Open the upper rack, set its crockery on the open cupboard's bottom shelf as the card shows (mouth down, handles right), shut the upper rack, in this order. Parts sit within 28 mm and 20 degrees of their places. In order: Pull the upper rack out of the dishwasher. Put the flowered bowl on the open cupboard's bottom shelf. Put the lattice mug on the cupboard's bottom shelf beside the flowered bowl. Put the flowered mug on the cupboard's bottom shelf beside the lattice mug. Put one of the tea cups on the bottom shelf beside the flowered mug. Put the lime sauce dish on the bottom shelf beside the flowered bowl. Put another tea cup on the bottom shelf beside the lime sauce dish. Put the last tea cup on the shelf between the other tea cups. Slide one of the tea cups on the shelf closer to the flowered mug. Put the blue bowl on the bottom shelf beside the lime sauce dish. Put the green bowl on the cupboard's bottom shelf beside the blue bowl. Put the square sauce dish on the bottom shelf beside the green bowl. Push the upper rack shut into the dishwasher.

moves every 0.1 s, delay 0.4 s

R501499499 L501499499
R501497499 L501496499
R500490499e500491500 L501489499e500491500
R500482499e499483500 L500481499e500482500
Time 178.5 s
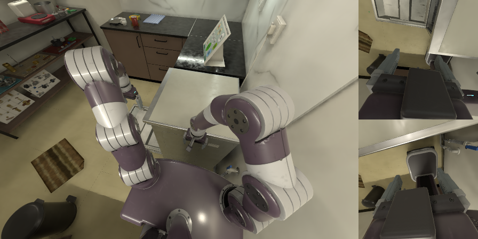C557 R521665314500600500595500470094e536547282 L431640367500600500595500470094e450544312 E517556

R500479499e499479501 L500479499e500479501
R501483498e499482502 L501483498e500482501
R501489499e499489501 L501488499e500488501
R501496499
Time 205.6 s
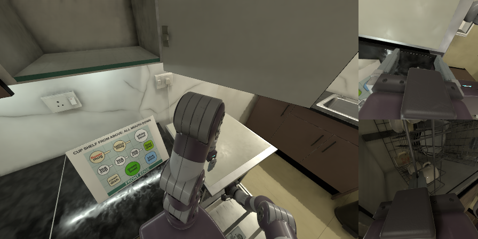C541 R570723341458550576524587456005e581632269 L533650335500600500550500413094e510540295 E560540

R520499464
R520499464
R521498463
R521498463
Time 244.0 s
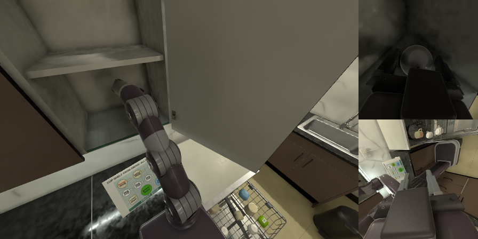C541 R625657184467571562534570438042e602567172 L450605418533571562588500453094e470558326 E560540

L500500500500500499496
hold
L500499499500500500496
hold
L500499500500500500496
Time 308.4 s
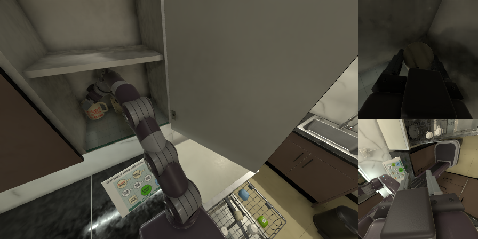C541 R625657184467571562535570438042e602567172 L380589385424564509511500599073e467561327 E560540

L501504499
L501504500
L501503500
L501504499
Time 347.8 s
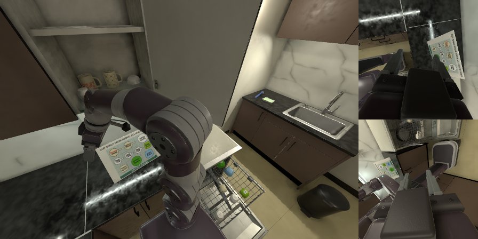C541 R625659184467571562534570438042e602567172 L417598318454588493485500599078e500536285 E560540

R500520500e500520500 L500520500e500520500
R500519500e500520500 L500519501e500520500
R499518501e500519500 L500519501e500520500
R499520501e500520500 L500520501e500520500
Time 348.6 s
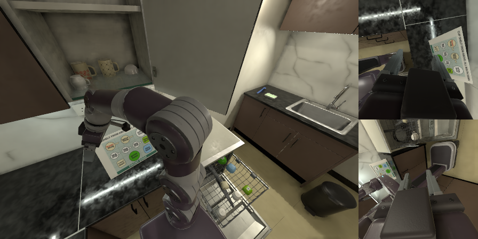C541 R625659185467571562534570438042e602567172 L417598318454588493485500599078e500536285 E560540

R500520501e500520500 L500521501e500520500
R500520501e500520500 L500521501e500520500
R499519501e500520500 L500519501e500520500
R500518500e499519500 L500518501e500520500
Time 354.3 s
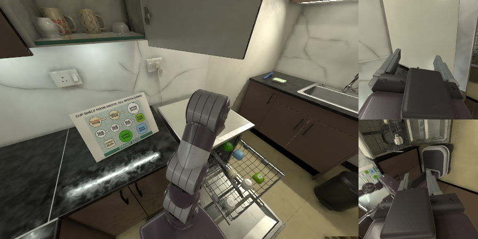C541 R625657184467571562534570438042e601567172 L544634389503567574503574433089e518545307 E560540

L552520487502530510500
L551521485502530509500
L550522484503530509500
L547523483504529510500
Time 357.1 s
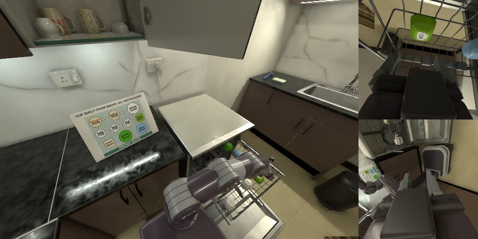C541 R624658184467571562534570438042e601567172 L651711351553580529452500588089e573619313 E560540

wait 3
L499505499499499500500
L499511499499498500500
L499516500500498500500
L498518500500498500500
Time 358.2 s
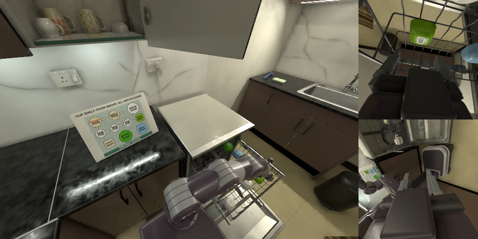C541 R624658184467571562534570438042e601567172 L651715351552580530450500587089e573624313 E560540

L499515500
L499511500
L499505500
hold
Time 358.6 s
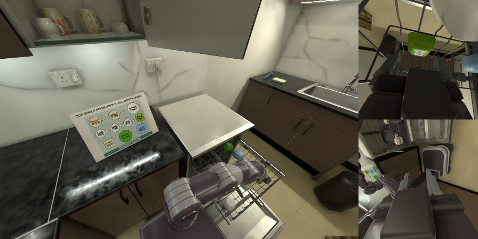C541 R624658184467571562534570438042e601567172 L651724351551580530449500586089e572633313 E560540

hold
L499499501501499500460
L499499502501499500460
L499499502500500499460
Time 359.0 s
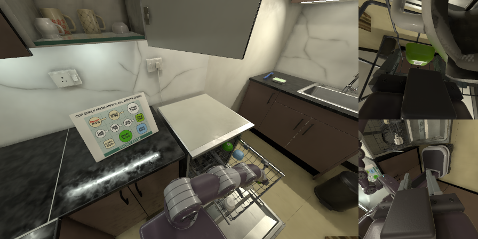C541 R624658184467571562534570438042e601567172 L651729350552580530449500586089e572639312 E560540

L499499501500500500460
L499499500500500500490
L499499499500500500490
L498499500500500500490
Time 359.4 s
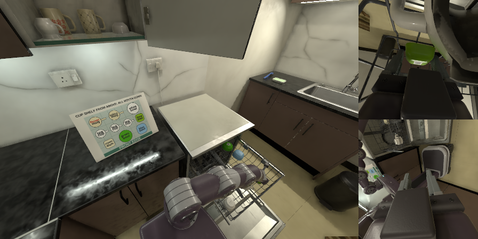C541 R624658184467571562534570438042e601567172 L651729351551580531449500586067e572640312 E560540

hold
hold
hold
L499492500
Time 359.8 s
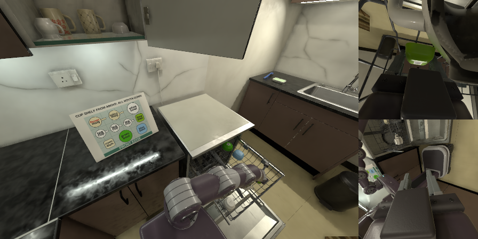C541 R624658184467571562534570438042e601567172 L651730351551580531449500586066e572640312 E560540

L499484500
L498475499
L498469499
L498463499
L498459500
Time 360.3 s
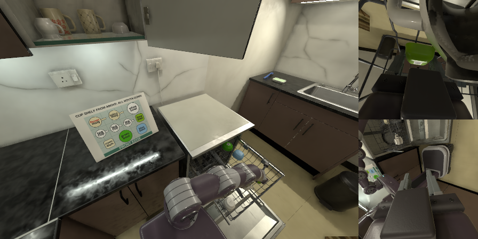C541 R624658184467571562534570438042e601567172 L651728351552580531449500586066e572639312 E560540

L496457501
L491458502
L480461505498502500500
L469464509497504500500
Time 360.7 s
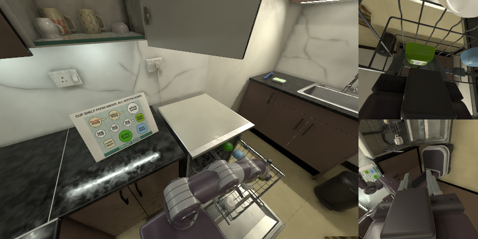C541 R624658184467571562534570438042e601567172 L651716351552580531449500586066e572625312 E560540

L460468512496504500500
L453472511495504501500
L449474509495505501500
L447472508495505500500
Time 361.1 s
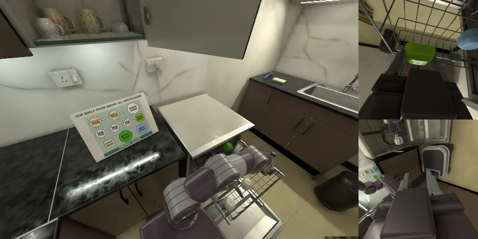C541 R624658184467571562534570438042e601567172 L647698353552580530450501587066e570605314 E560540

L446470507494505499500
L446471506494505499500
L447472505495505498500
L447470505496504498500
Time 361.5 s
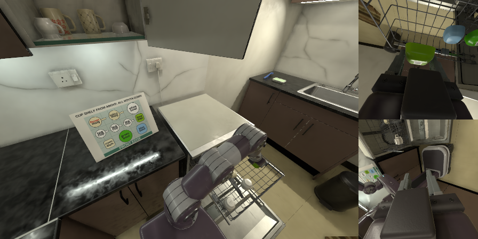C541 R624658184467571562534570438042e601567172 L629684358554581522456505590066e561583322 E560540

L447470503496504498500
L447469502496504498500
L447469502497503498500
L447470501498502498500
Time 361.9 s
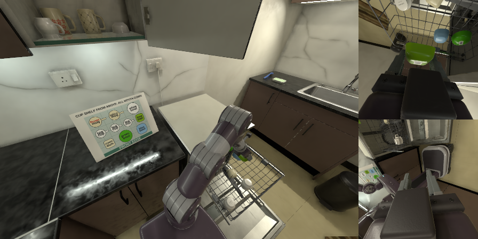C541 R625657184467571562534570438042e601567172 L606671361558580512463513592065e545567327 E560540

L448470499498502497500
L448470498
L447470497500501499500
L447471497500500499500
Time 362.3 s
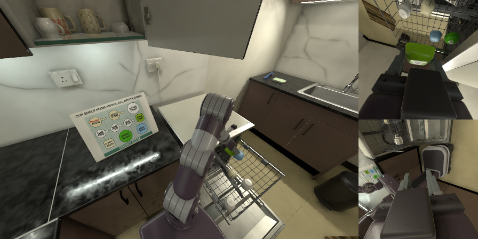C541 R625657184467571562534570438042e601567172 L583657363562579506468518593065e527555326 E560540

L447472496501499499500
L446472494
L446472493502498501500
L447473493502497502500
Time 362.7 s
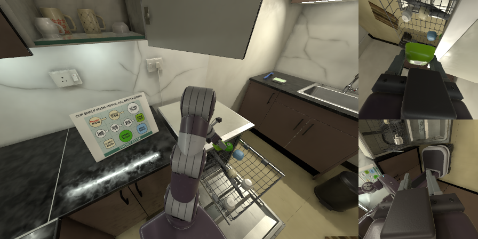C541 R625657184467571562534570438042e601567172 L560644362565576505470520593065e511546318 E560540

L447473492503497502500
L446473491503496503500
L446472490503495504500
L447472489503495504500
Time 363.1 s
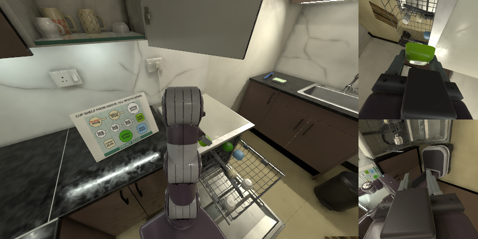C541 R625657184467571562534570438042e601567172 L536631359565575508468518593065e501540305 E560540

L448471489504494505500
L450472489504494505500
L457475489504495505500
L466480492503496504500
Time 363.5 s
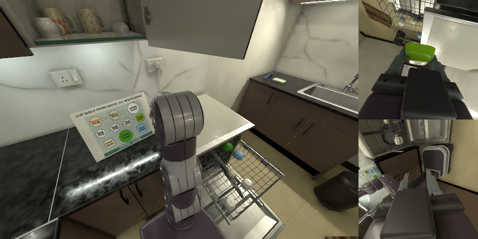C541 R625657184467571562534570438042e602567172 L513619355562577517461511591065e498538292 E560540

L480487496502497502500
L492496499500499501500
hold
hold
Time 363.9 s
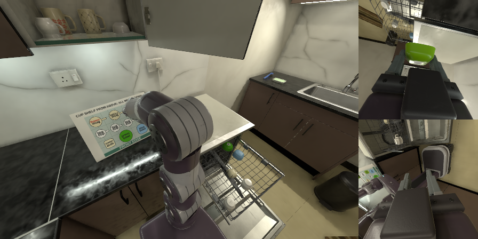C541 R625657184467571562534570438042e602567172 L491607350555579528452502588065e500537285 E560540

L500499501
hold
hold
R499497500 L499497500
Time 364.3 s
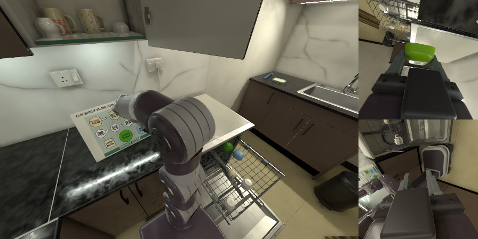C541 R625657184467571562534570438042e601567172 L486604348552580530450500587065e501537285 E560540

R499493501e500494500 L499494500e500494499
R500490501e501490500 L500490501e500489500
R500487500e501487500 L500488501e500486500
R500484500e500485500 L500485500e500484500
R500481500e500481500 L499481500e500481500
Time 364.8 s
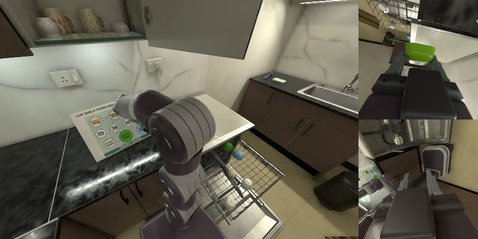C541 R625657184467571562534570438042e601567172 L486603348552580530450500587065e501537284 E560540

R499478500e500479500 L499478500e500480500
R499475500e498478501 L499476501e501480499
R500475501e498478501 L500476501e501480499
R500478501e500479500 L500478500e501480499
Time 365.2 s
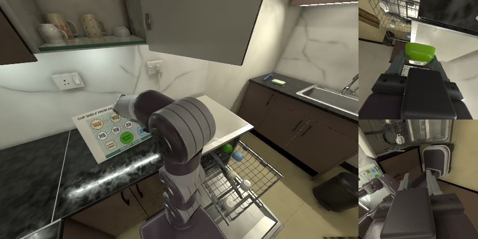C541 R625657184467571562534570438042e601567172 L486603349552580530450500587065e501537284 E560540

R500480500e501480500 L500480500e500480500
R500481500e500481500 L500481500e500480500
R499480500e500481500 L499481501e500480500
R499479500e500480500 L499480501e500480500
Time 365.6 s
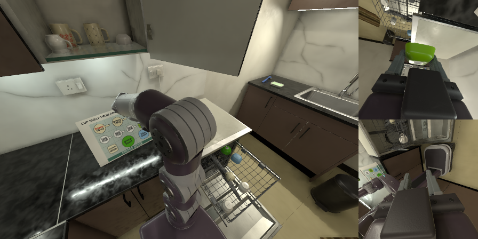C541 R625656184467571562534570438042e601566173 L486602349552580530450500587065e501537284 E560540

R500479501e500479500 L500479501e501480499
R500480501e500480500 L500480500e501480499
R500479500e500480500 L499480500e500480500
R500479500e500480500 L499480501e500480500
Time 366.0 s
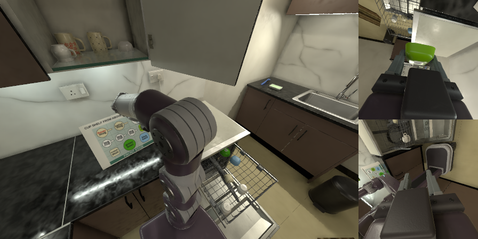C541 R625656184467571562534570438042e601566172 L486602349552580530450500587065e501537284 E560540

R499480500e500481500 L500480501e500480500
R499481501e500481500 L500481500e500480500
R500479501e500480500 L499480500e500480500
R500479500e500480500 L499479501e500480500
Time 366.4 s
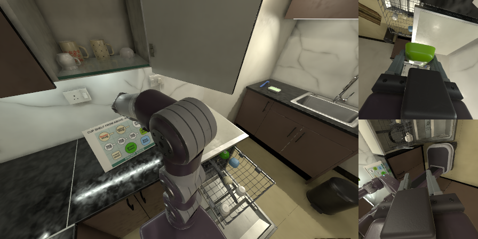C541 R625655184467571562534570438042e601566172 L486602348552580530450500587065e501537284 E560540

R499480500e500481500 L500480501e500481500
R500480500e500480500 L500480500e501481499
R500481500e500481500 L499481500e500481500
R499480501e500481500 L499481501e500480500
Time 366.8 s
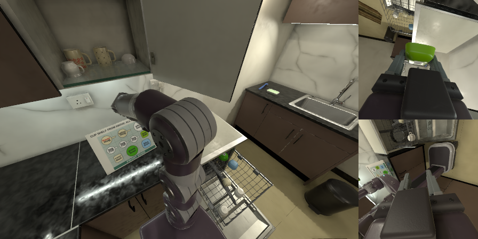C541 R625655185467571562534570438042e601566173 L486602348552580530450500587065e501537284 E560540

R499480501e500480500 L500481501e500480500
R500481500e501481500 L500481501e500480500
R500480500e500481500 L499480500e500480500
R500479500e500480500 L499480500e500480500
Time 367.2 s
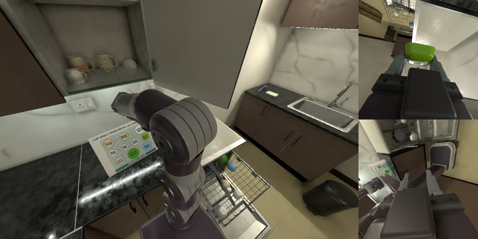C541 R625655184467571562534570438042e601566172 L486601348552580530450500587065e501537284 E560540

R500479501e500479500 L499480500e501480499
R499480501e500480500 L500481501e500480500
R499480500e500481500 L500480501e500480500
R500480500e500480500 L500480501e500480500
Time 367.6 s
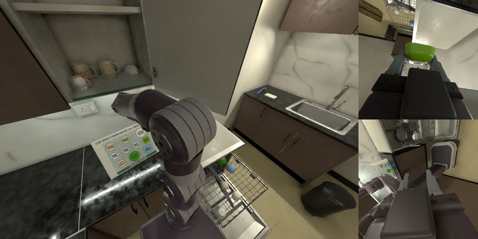C541 R625656184467571562534570438042e601566172 L486602349552580530450500587065e501537284 E560540

R500480501e500480500 L499480500e500480500
R499479501e500480500 L499479500e500480500
R499478500e500479500 L500479500e501480499
R500479500e500480500 L500480501e500480500
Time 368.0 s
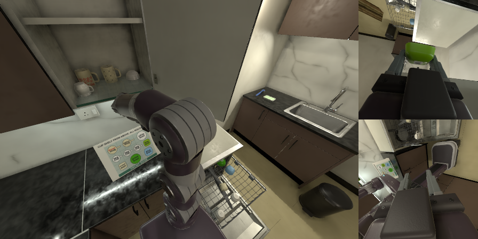C541 R625656184467571562534570438042e601566172 L486602349552580530450500587065e501537284 E560540

R500480500e500481500 L499480501e500480500
R500480501e500481500 L499480501e500480500
R499480501e500480500 L499480500e500480500
R499480500e500480500 L500481500e500480500
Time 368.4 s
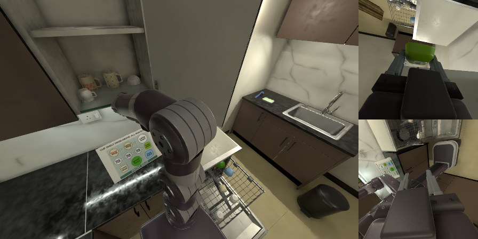C541 R625655184467571562535570438042e601566172 L486602348552580530450500587065e501537284 E560540

R500482500e501482499 L500483501e500480500
R500485500e503484499 L500486501e499480501
R500489501e502487499 L499489500e499485501
R499492501e501492500 L499492500e500491500
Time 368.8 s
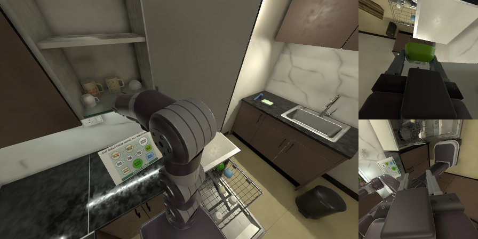C541 R625656185467571562534570438042e601566172 L486602348552580530450500587065e501537284 E560540

hold
L500498501
R500498500
hold
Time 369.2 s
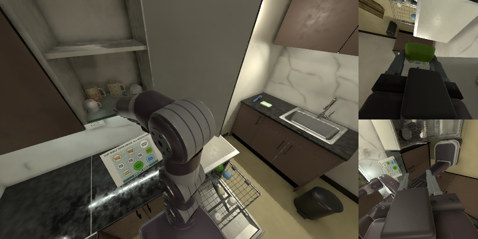C541 R625658184467571562535570438042e602567172 L486604348552580530450500587065e501537285 E560540

hold
hold
B500503500
B500513500
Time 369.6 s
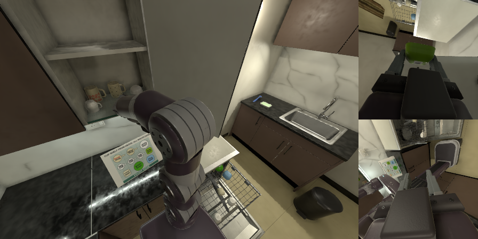C541 R625657184467571562534570438042e601567172 L486604348552580530450500587065e501537284 E560540

B499527500
B499539499
B499549499
L495502507 B499556499
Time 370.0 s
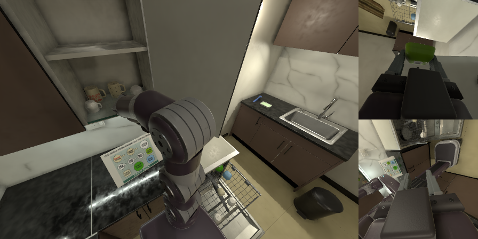C541 R625658185467571562534571438042e601567173 L486603349552580530450500587065e500537285 E560540

B499559499
B499558499
B499553500
B499545500
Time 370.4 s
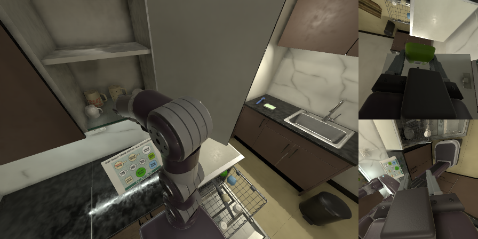C541 R624657186467571562535570438042e602566171 L486604350552580530450500587065e501537284 E560540

B499534499
B499522499
hold
hold
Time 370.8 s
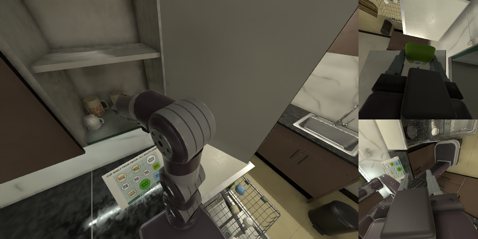C541 R625657184467571562535570438042e603567168 L486604348553580529450501587065e503537281 E560540

hold
hold
hold
hold
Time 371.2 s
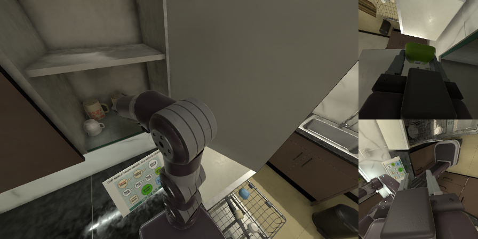C541 R626657183467571562535570438042e603567170 L487604347553580529450501587065e503537282 E560540

L496500515
L497498523500501500500
L493498530
L488498536
